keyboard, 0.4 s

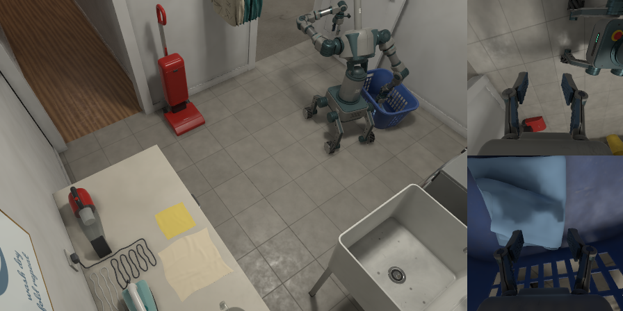R 1369 2228 2261, 0 100 0, 8 0 -100, 70. L 851 1573 2480, 1 100 -1, 31 -1 -95, 54. Base. Camera 2310, 0 80 60, 100 0 0

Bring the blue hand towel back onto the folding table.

R> d13 f38 w2
